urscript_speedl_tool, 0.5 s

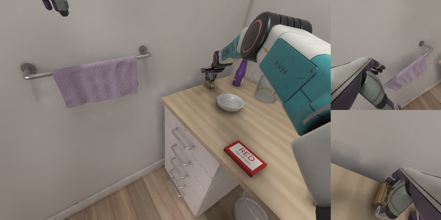R 261 400 744, 17 98 9, -10 -7 99, 58, tips 15 10 123, 22 83 123, 4 83 123, -13 75 119, -28 76 107. L -216 17 364, 0 100 0, 50 0 -86, 93, tips 15 10 122, 21 -103 119, 4 -105 123, -13 -106 119, -28 -102 98. Camera 1204, 0 63 77, 100 0 0

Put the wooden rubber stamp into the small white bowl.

speedl(in_tool([-0.021, -0.018, -0.103, 0.01, 0.00, 0.03]), a=5) # right
rq_move(137) # right
set_thumb([0.000, 0.000, 0.000]) # right
set_index([0.000, 0.000, 0.000]) # right
set_middle([0.000, 0.000, 0.000]) # right
set_ring([0.000, 0.000, 0.000]) # right
set_little([0.000, 0.000, 0.000]) # right
speedl(in_tool([0.000, 0.000, 0.000, 0.00, 0.00, 0.00]), a=5) # left
rq_move(0) # left
set_thumb([0.000, 0.000, 0.000]) # left
set_index([0.000, 0.000, 0.000]) # left
set_middle([0.000, 0.000, 0.000]) # left
set_ring([0.000, 0.000, 0.000]) # left
set_little([0.000, 0.000, 0.000]) # left
